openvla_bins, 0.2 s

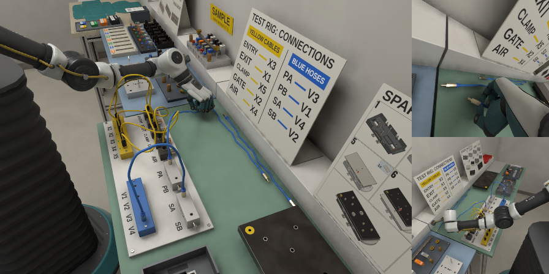R -17 -91 1079, -2 81 59, 96 19 -23, 0, tips 17 36 105, 19 56 107, 7 44 69, -10 40 61, -21 39 55. Base. Camera 1480, 0 -77 -64

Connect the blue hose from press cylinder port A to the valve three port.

128 120 122 128 128 128 0 128 128 128 128 128 128 128 128 127 128 128 127 128 128 127 128 128 128
